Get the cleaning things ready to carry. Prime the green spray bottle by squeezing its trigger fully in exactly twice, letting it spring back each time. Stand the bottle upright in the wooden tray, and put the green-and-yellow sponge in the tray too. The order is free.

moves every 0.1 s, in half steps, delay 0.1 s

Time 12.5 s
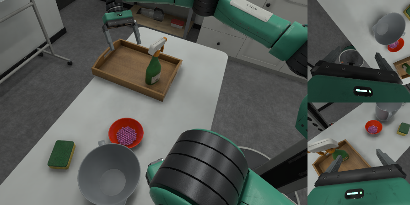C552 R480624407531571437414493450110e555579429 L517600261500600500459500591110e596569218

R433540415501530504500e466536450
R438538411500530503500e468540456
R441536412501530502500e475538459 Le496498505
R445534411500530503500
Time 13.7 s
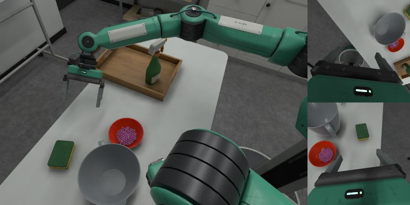C552 R446648348483573433401489513110e544592409 L517600261500600500459500591110e596569218

R481534413500526503500
R488526429500522503500
R496516451498514501500
R501506477500508500500
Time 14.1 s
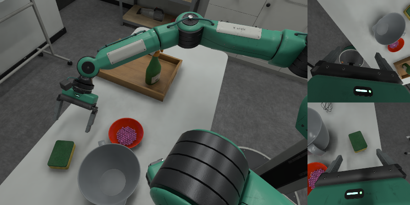C552 R442655332471572437405488530110e541593402 L517600261500600500459500591110e596569218

hold
hold
hold
hold
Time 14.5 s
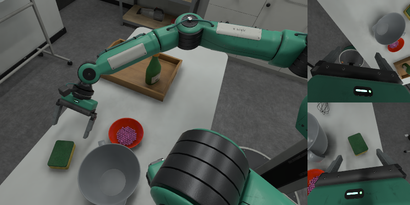C552 R441655330470572438406488532110e541593402 L517600261500600500459500591110e596569218

R497522482500500500488
R491548467
R485558459
R482550459
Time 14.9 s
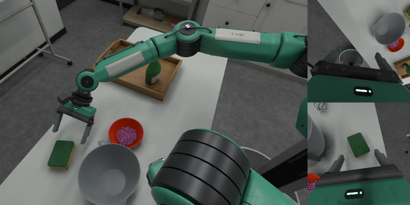C552 R439664324470572438406488532098e540600393 L517600261500600500459500591110e596569218

R486538463 L504498499
R492528471500502503460
R498514484500502503460
R501504494501500502467
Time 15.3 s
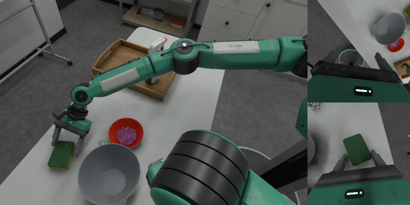C552 R436671318469572438406488532059e539606381 L517600261500600500459500591110e596569218

R503498498
hold
hold
hold
R506470501
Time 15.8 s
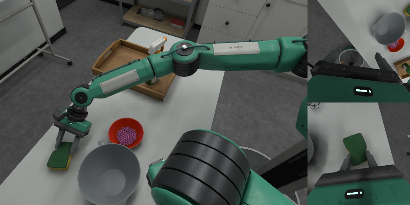C552 R436671318469572438406487532046e539606381 L517600261500600500459500591110e596569218

R507442503e495464516
R507420510e496450528
R511416515
R512432516
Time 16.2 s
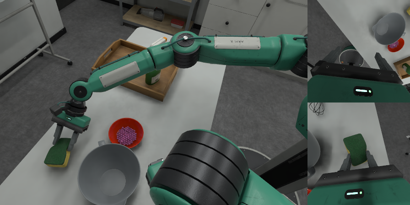C552 R436662319469572438406487532045e538599386 L517600261500600500459500591110e596569218

R509452513
R506474508
R504490502
hold
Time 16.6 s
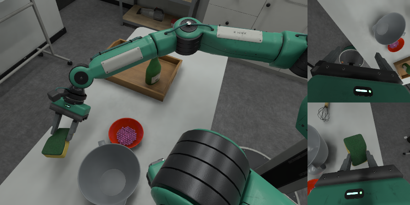C552 R437651322469572438406487532045e539592393 L517600261500600500459500591110e596569218

hold
hold
R504496499
hold
R504494499
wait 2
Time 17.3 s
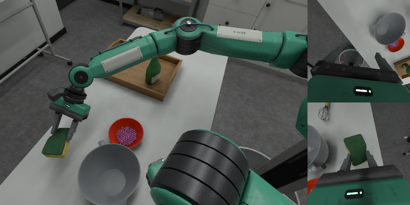C552 R438651322469572438406487532045e539592393 L517600261500600500459500591110e596569218

hold
R510488527
R518476559
R522468585
R524468594e525482568
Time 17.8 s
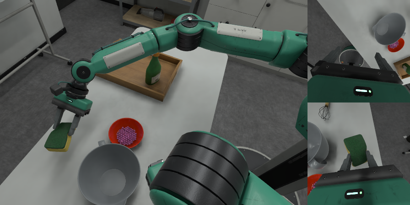C552 R439649328469572438406487532045e541591400 L517600261500600500459500591110e596569218

R526468597e527482567
R528470596e531488566
R530476599e534494564
R534484601e536498563
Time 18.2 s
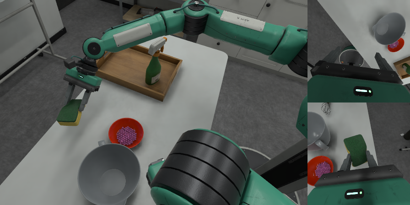C552 R445642352469572438406487532045e550586421 L517600261500600500459500591110e597569218

R534486601
R536492600
R537498599
R542502598
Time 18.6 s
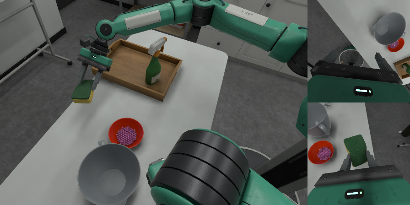C552 R452640375469572438406487532045e559586435 L517600261500600500459500591110e596569217

R545508596
R547512595
R550516592
R551518591
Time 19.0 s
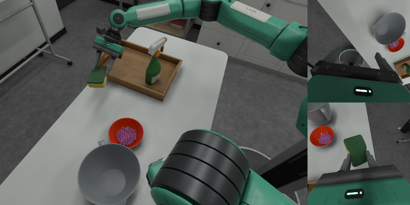C552 R460642394469572438406487532045e568587444 L517600261500600500459500591110e596569217

R550522592
R547524589499502498500
R549530588
R550534585502500499500
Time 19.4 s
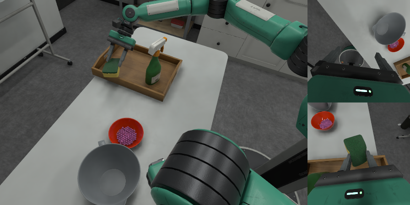C552 R471649416469572438406488533045e581588455 L517600261500600500459500591110e596569217

R550544582
R547552575
R534552554
R521548532
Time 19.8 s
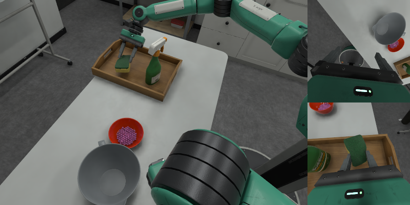C552 R481659434469572438406488533045e586589458 L517600261500600500459500591110e596569217

R509542513
R504534502500500500540
R502516499500500500540
R502502499500500500540
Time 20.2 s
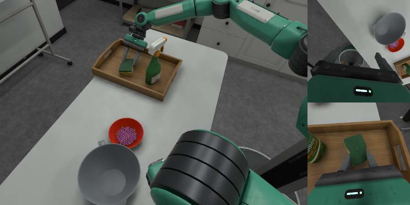C552 R482668436469572438406488533056e584590457 L517600261500600500459500591110e596569217

hold
hold
R503498498
hold
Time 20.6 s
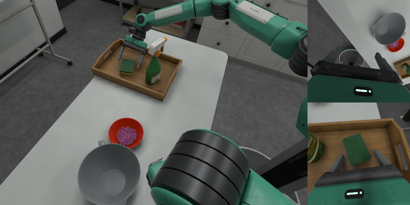C552 R482668436469572438406488533096e584591456 L517600261500600500459500591110e596569217

hold
hold
R514472519
R525448541501500502514
R533432555
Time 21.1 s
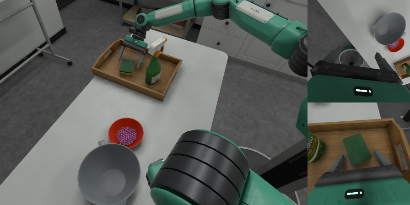C552 R484665439469572438406488533096e588589459 L517600261500600500459500591110e596569217

R532428558500500500500
R525436548
R515452531
R508472514
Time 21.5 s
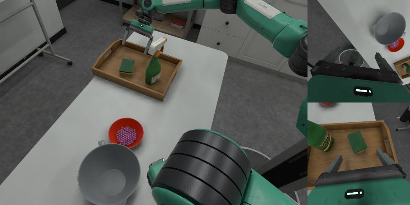C552 R489653450469572438406488533110e594586462 L517600261500600500459500591110e597569217

hold
hold
hold
hold
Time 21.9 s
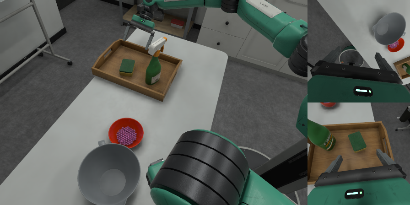C552 R490650452469572438406488533110e595586462 L517600261500600500459500591110e596569217

hold
R502498499
hold
hold
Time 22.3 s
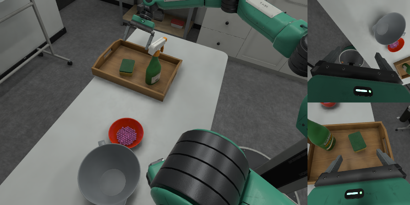C552 R490650452469572438406488533110e594586462 L517600261500600500459500591110e596569217

hold
hold
hold
hold
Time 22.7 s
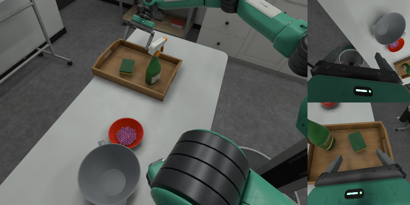C552 R490650452469572438406488533110e594586462 L517600261500600500459500591110e596569217

done
